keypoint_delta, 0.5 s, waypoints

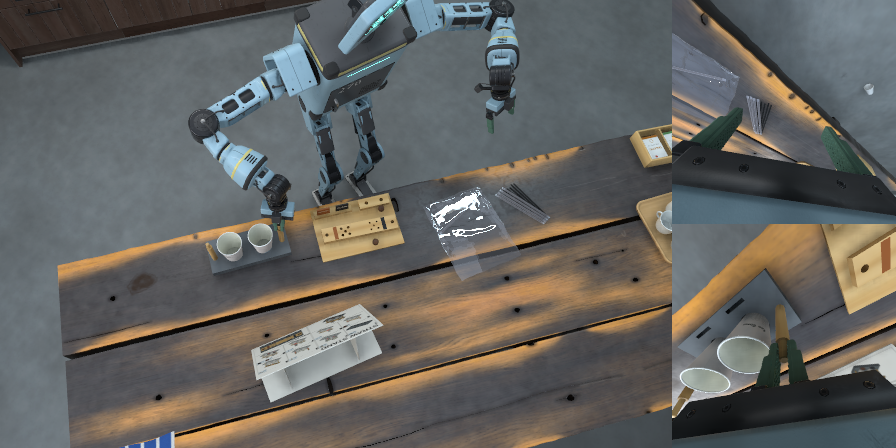R -200 1825 786, -4 97 -25, 99 1 -11, 11. L 617 1745 1184, 24 94 -25, 71 1 71, 110. Base. Camera 2741, 0 92 40, 100 0 0

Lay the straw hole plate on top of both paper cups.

R500501500481500502519500498 L500500500 B500500500
